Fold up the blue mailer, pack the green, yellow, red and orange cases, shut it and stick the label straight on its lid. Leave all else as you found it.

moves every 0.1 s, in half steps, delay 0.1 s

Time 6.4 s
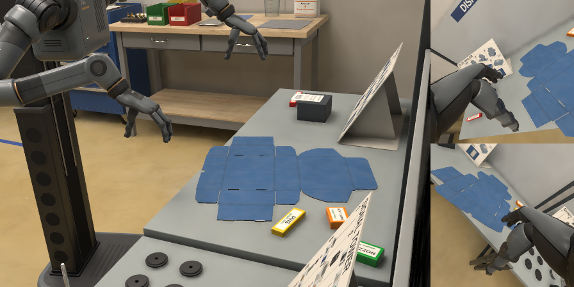C524 R444626552500600501599500484096t517487622i529606624m506607625r482607621e331593555 L518594630501600499401501517096t517513622i529394623m506393625r482393621e464541720

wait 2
L497504501499500502500
L492508503497500505500
L487512505495502511500
L481516506491502514500
L475520506489502517500
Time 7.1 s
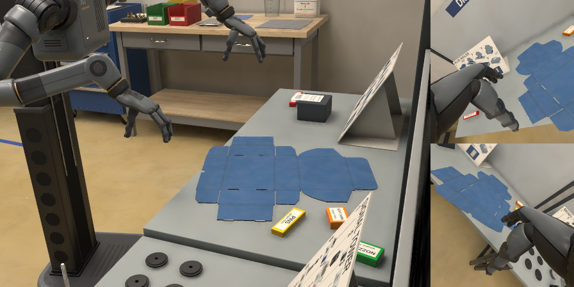C524 R444626552500600501599500484096t517487622i529606624m506607625r482607621e331593555 L516596630495600497402496518096t517513622i529394623m506393625r482393621e464542721

L471524506487500523500e493514523
L468522507483500525500e491512527
L463522509482502529500
L458520509479500530500
L457516510475498533500e483528536
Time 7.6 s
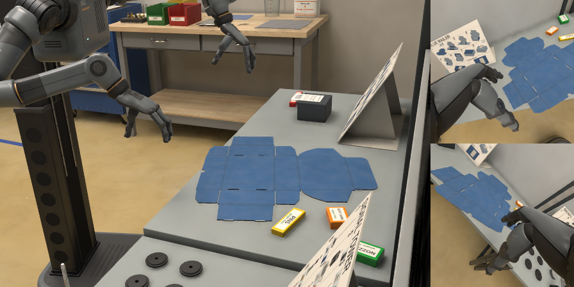C524 R444626552500600501599500484096t517487622i529606624m506607625r482607621e331593554 L506602632472594482405476521096t517513622i529394623m506393625r482393621e462547728

L456512512472496535500e477526542
L459504511467494535500e477522542
L463500513465492536500e475524543
L470490516464488538500e468528547
L476482522461484539500e463526549
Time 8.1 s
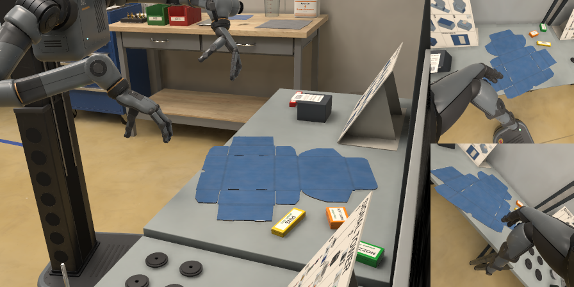C524 R444626552500600501599500484096t517487622i529606624m506607625r482607621e331593555 L494603634446572455416453526096t517513622i529394623m506393625r482393621e456554739

L486478529458480537500e457524552
L497474534458474535500e456520550
L512470539458470535500e451518550
L526462542456462536500e451514547
L547448536451450536500e453510542
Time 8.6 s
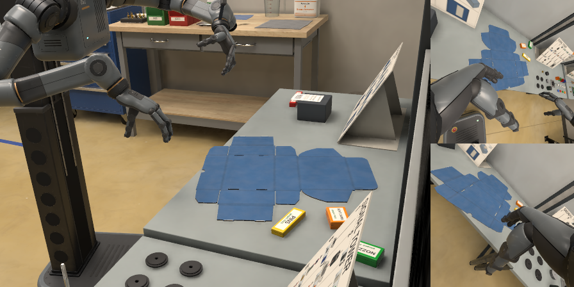C524 R444626552500600501599500484096t517487622i529606624m506607625r482607621e331593555 L493594642444528422428437529096t517513622i529394623m506393625r482393621e444559752

L572430521448436539500e463506531
L584414505449428542500e479504516
L585408494450428544500e493502505
L580410496451432547500
L573420506450434549500
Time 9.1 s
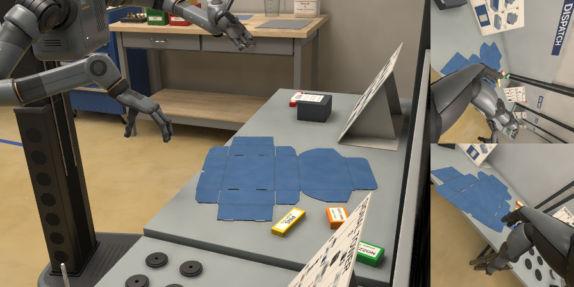C524 R444626552500600501599500484096t517487622i529606624m506607625r482607621e331593555 L515571645501473404440423521096t517513622i529394623m506393625r482393621e437561759

L564434520449436551500
L555454533447438554500
L544470541449440555500
L531490546451440556500
L517506548452440557500
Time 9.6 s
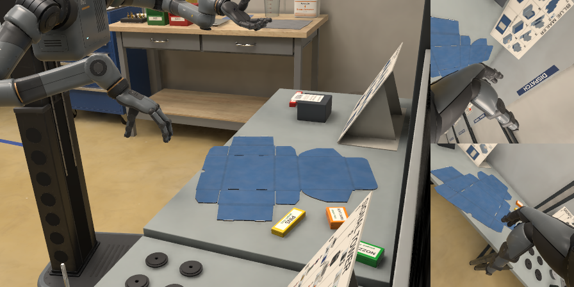C524 R444626552500600501599500484096t517487622i529606624m506607625r482607621e331593555 L533558655568454443468411533096t517513622i529394623m506393625r482393621e438561758

L502520552454442558500
L491528556453442560500
L484528561447438563500
L485520564439438566500e507510490
L490506557432446563500e505516489
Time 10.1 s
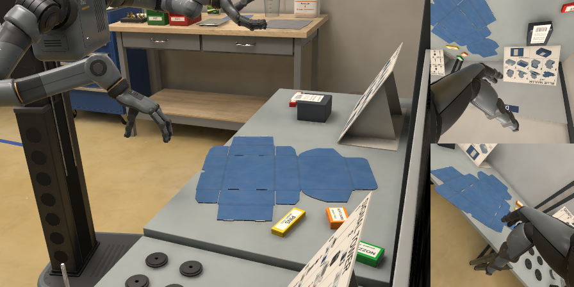C524 R444626552500600501599500484096t517487622i529606624m506607625r482607621e331593555 L533566673600494507491422562096t517513622i529394623m506393625r482393621e439562757

L493498548429454559500e502518492
L489498546433458556500e496514498
L482506551441460554500e487508509
L476514559449462551500e476498522
L471518564454464549500e471486528
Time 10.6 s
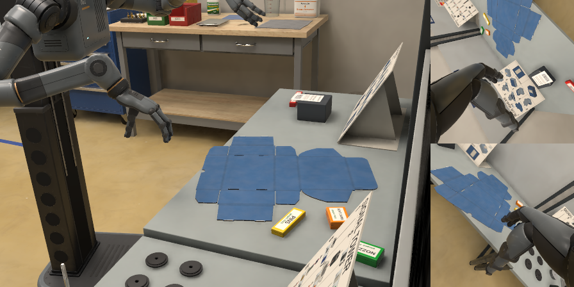C524 R444626552500600501599500484096t517487622i529606624m506607625r482607621e331593555 L528569687577557530489467594096t517513622i529394623m506393625r482393621e438566757

L469518565459466547500e463478535
L466516561464466542500e461474534
L463508553468468538500e463472531
L464502542472472535500e467470526
L466496534475474533500e472470522
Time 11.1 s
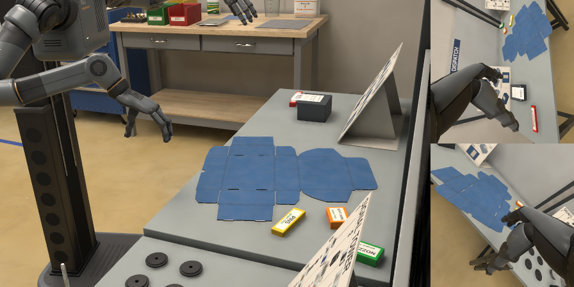C524 R444626552500600501599500484096t517487622i529606624m506607625r482607621e331593555 L517574703538590521467492594096t517513622i529394623m506393625r482393621e428560766

L466492528476476531500e473470518
L470488521478478527500e474472516
L472488516482482523500e481476511
L477488511486486520500e485482508
L480488508488488516500e485480508
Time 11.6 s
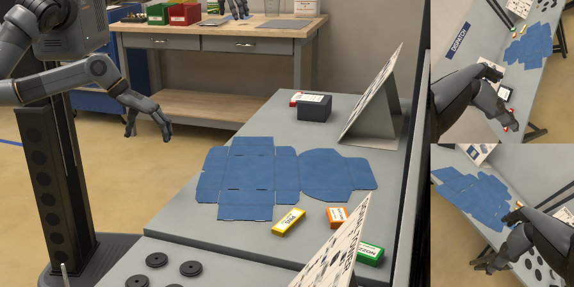C524 R444626552500600501599500484096t517487622i529606624m506607625r482607621e331593555 L508572709511599506449500586096t517513622i529394623m506393625r482393621e420553771

L484490506489488513500e488484506
L488490503493492510500e491488505
L490492502496496509500e494490504
L495496502497498505500
hold
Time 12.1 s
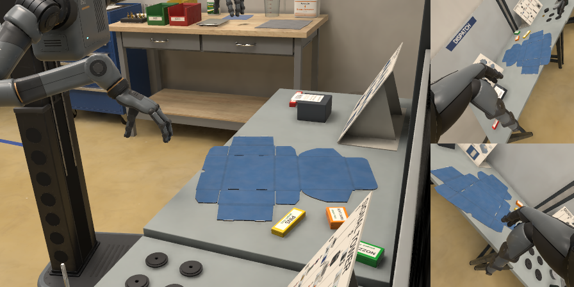C524 R444626552500600501599500484096t517487622i529606624m506607625r482607621e331593555 L504569710500600499443501582096t517513622i529394623m506393625r482393621e417549772

hold
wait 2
B500500496
B500500489
B500500479
B500500470
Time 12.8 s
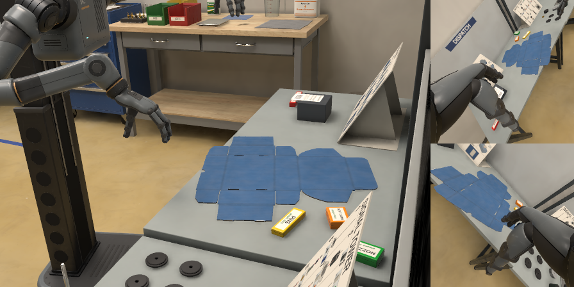C524 R442626551500600501599500483096t517487622i529606624m506607625r482607621e330593555 L505569709500600499444501583096t517513622i529394623m506393625r482393621e419548771

R499500497 L500500496 B500500462
B500500456
R498500499 B500500450
L501498498 B500500444
R498500499 B500500438
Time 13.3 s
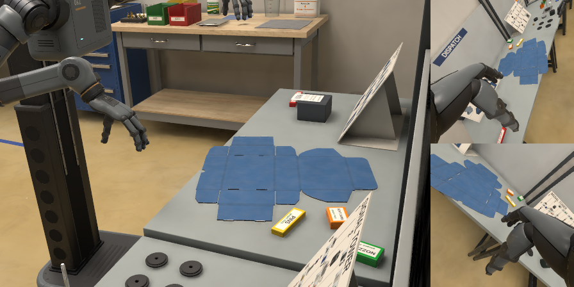C524 R426626540500600501595500469096t517487622i529606623m506607625r482607621e316592561 L511569686500600499457501590096t517513622i529394623m506393625r482393621e436548762

B500500432
B500500428
L498500499 B500500424
L498500499 B500500421
B500500419
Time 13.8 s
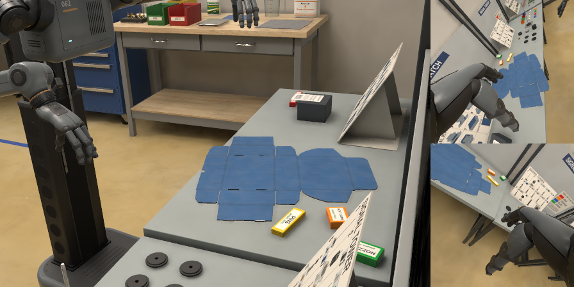C524 R395626527500600501584500445096t517487622i529606623m506607625r482607621e293592576 L515569647499600499481500598096t517513622i529394623m506393625r482393621e462548739

B500500418
B500500417
B500500417
B500500419
B500500421
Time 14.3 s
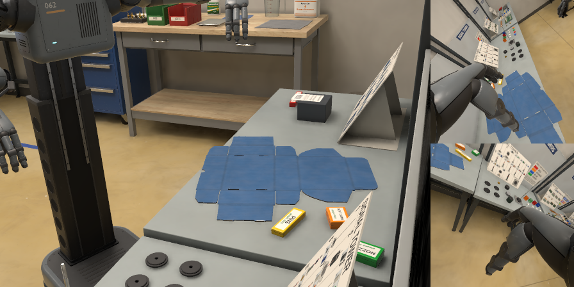C524 R355626523500600501563500422096t517487622i529606623m506607625r482607621e273592601 L506569600499600500512500599096t517513622i529394623m506393625r482393621e483548704

B500500424
B500500427
B500500432
B500500437
B500500443
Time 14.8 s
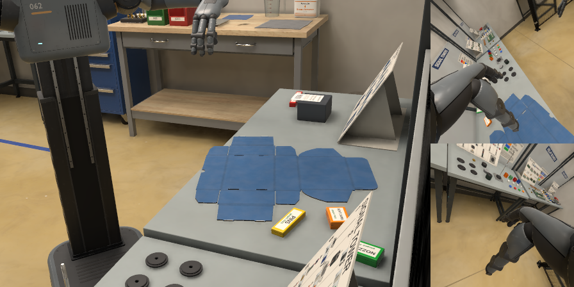C524 R319626531500600501539500408096t517487622i529606624m506607625r482607621e262592628 L485569562499600500540500592096t517513622i529394623m506393625r482393621e493548668

B500500450
L501500503 B500500457
B500500464
L502500501 B500500472
R503500499 B500500480
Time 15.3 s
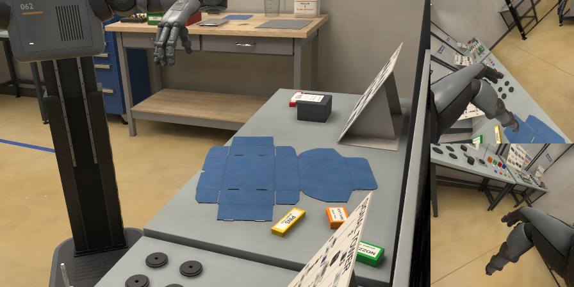C524 R297626541501600500521500402096t517487622i529606624m506607625r482607621e259592647 L466569541499600500556500583096t517513622i529394623m506393625r482393621e493548644

L502500501 B500500488
L504500502 B501500495
R502498501 B507500500
B517500501
B528500501
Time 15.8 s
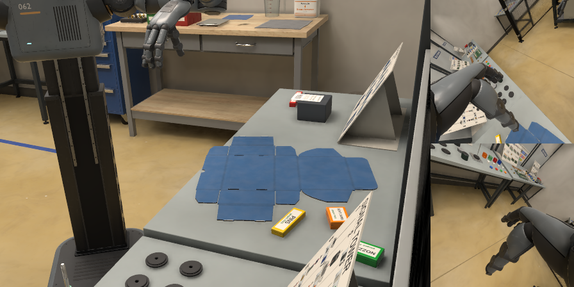C524 R293626543501600500517500401096t517487622i529606624m506607625r482607621e259593650 L462569536499600500559501580096t517513622i529394623m506393625r482393621e493548637

B538500500
B547500500
B554500500
B560500500
B564500500
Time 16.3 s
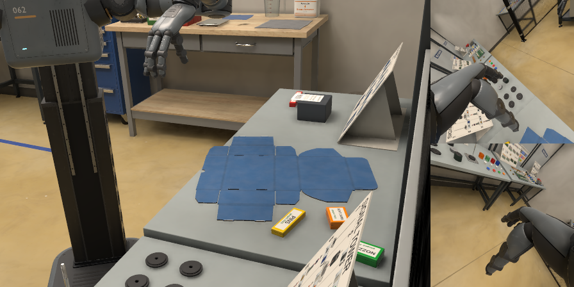C524 R297626521501600500517500401096t517487622i529606624m506607625r482607621e263593628 L466569514499600500559501581096t517513622i529394623m506393625r482393621e497548616

B565500500
B565500500
B562500499
B558500499
B552500500
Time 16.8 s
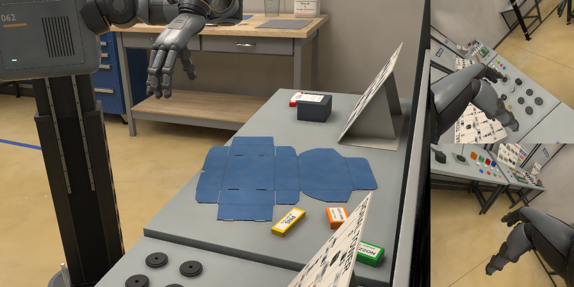C524 R302626486500600501517501401096t517487622i529606623m506607625r482607621e269593594 L472569479499600500559500581096t517513622i529394623m506393625r482393621e503548581

B544500500
B534500500
B523500500
B512500500
B504500502
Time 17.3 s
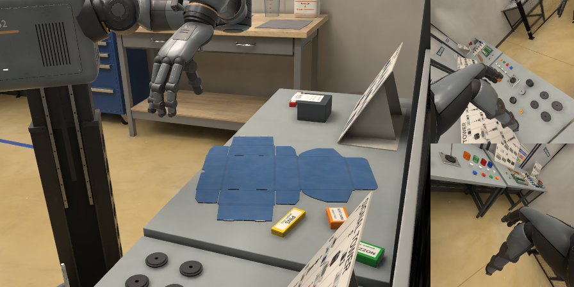C524 R306627464500600501517501401096t517487622i529606623m506607625r482607621e272593572 L475570457499600500559500580096t517513622i529394623m506393625r482393621e506548559

B500500507
B499500515
B500500525
R502500496 L503502499 B500500533
R504500497 L503502499500498500500 B500500540
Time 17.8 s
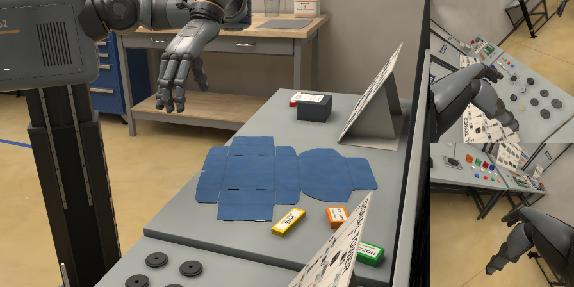C524 R310626461501600500521500402096t517487622i529606623m506607625r482607621e273593567 L479569461499600500556500583096t517513622i529394623m506393625r482393621e507548564

L501500503 B500500545
L500498504 B500500552
L501498503 B500500558
L502500501 B500500564
R503500499 B500500568
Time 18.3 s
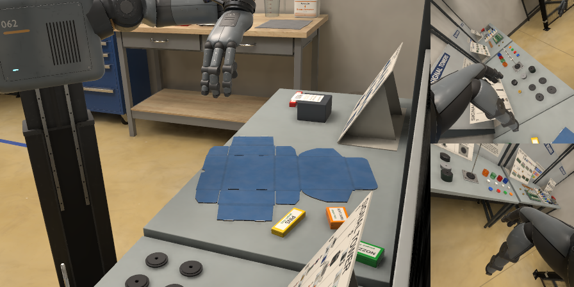C524 R332626451500600501538500408096t517487622i529606623m506607625r482607621e276593548 L498569482500600500539500592096t517513622i529394623m506393625r482393621e506548588

B500500572
B500500576
B500500580
R500500500 L499500502 B500500582
B500500583
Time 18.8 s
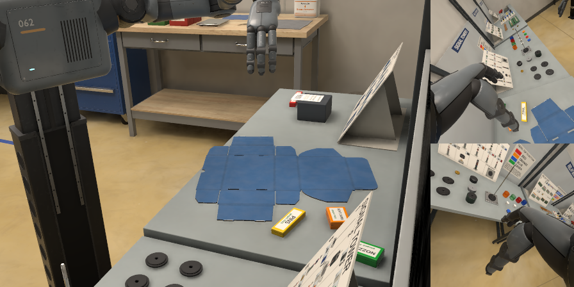C524 R368626443500600501562500422096t517487622i529606623m506607625r482607621e286593521 L519569519499600500513500599096t517513622i529394623m506393625r482393621e497548624

B500500583
B500500583
B500500582
B500500580
B500500577
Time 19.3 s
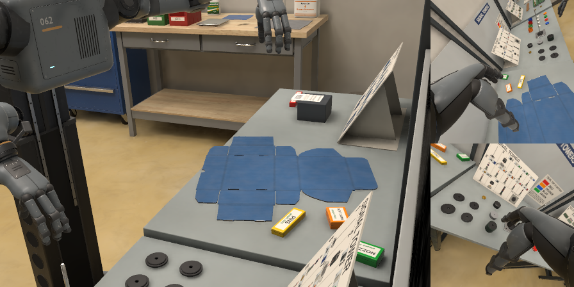C524 R408626447500600501583500445096t517487622i529606623m506607625r482607621e307593496 L528569566500600499481501598096t517513622i529394623m506393625r482393621e475548659

B500500574
B500500570
B500500565
R498500499 B500500558
B500500552
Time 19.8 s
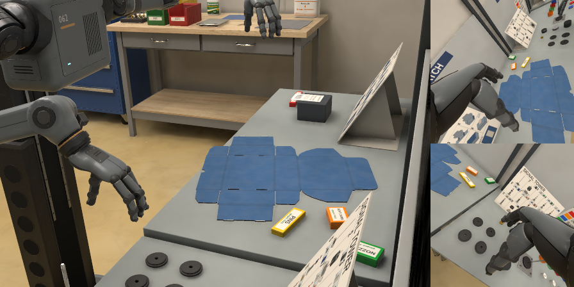C524 R441626461500600501595500470096t517487622i529606623m506607625r482607621e330593480 L524569608500600499455501589096t517513622i529394623m506393625r482393621e448548682

B500500546
B500500540
R498500499 L501498498 B500500532
B500500524
L499500497 B500500516
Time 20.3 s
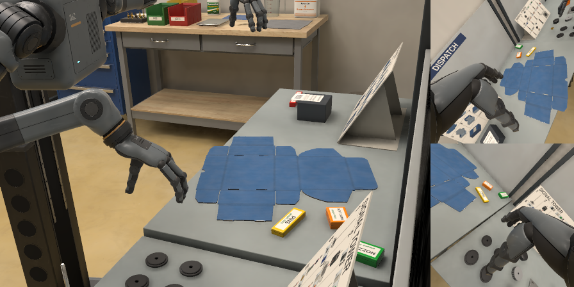C524 R459626473500600501599500486096t517487622i529606623m506607625r482607621e346593474 L516569633500600499441501581096t517513622i529394623m506393625r482393621e428548693

R499500497 L500500496 B500500509
hold
hold
hold
R513478502500492500500
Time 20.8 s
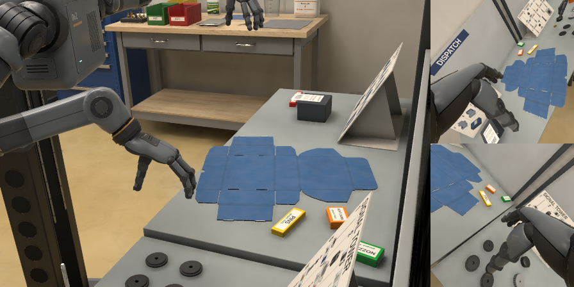C524 R462626476500600501599500489096t517487622i529606623m506607625r482607621e349593473 L514569637500600499438500579096t517513622i529394623m506393625r482393621e425548695

R528454502500482500500
R543432503500474500500
R552418503500468500500
R558412504500464500500
R557412506500464500500
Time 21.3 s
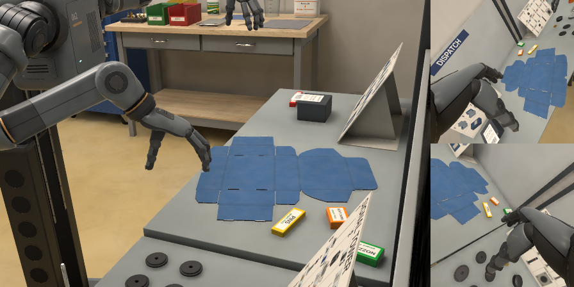C524 R472610477500600500599500511096t517487622i529606623m506607625r482607621e361589463 L514569636500600499438500579096t517513622i529394623m506393625r482393621e425548695

R556410507500464500500 L499500502
R555408506500464500500
R556408505503464499500
R556412503503466499500
R552420503500468500500
